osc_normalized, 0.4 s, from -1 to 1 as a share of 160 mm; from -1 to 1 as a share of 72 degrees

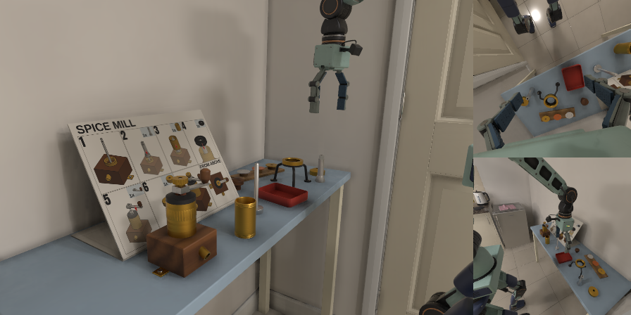R 472 28 268, 0 0 -100, 0 100 0, 138. Base. Camera -23 889 357, 69 -68 -23, -70 -71 1

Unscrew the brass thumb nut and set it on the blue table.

[0.000, 0.000, 0.000, 0.000, 0.000, 0.000, -1.00, 0.057, 0.262, 0.026]
